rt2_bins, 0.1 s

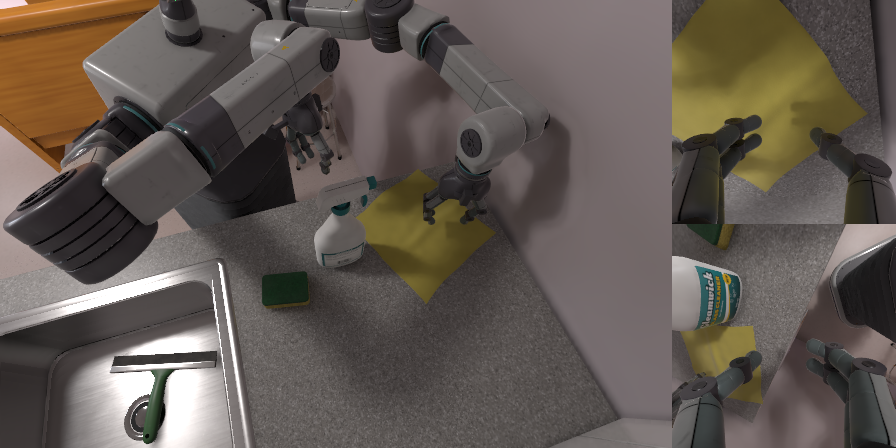R 408 -48 1041, 24 -9 -97, -91 33 -26, 48, tips 0 -33 146, 12 32 146, -12 32 146. L 709 1 970, 3 -5 -100, 94 34 1, 52, tips 0 37 146, 12 -32 147, -12 -32 147. Camera 663 -423 1602, -23 41 -88, 88 47 -1

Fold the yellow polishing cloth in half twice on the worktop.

0 143 138 128 128 131 128 158 128 128 128 128 128 128 128 128 128 126 131 129 129 129 113 170 128 131 129 128 122 129 128 122 129
